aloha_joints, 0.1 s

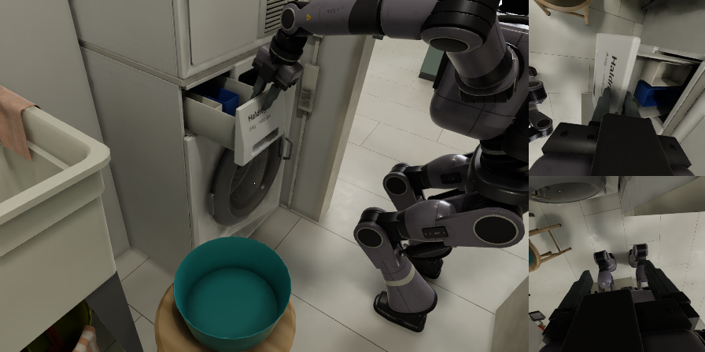R joints 105 7 -70 94 -72 109 -87, 342 0 938, 0 0 -100, 0 -100 0, 94. L joints -21 124 11 102 113 -54 110, 471 434 838, 34 0 -94, 94 0 34, 24. Torso joints 178. Camera 80 1076 1218, 38 -68 -63, -83 -55 8
[-0.361, 2.164, 0.195, 1.772, 1.966, -0.939, 1.916, 0.26, 1.841, 0.126, -1.229, 1.643, -1.259, 1.911, -1.524, 1.00, 0.178]

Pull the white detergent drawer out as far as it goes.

[-0.326, 2.146, 0.170, 1.800, 1.948, -0.939, 1.925, 0.21, 1.841, 0.125, -1.229, 1.642, -1.258, 1.911, -1.523, 1.00, 0.178]
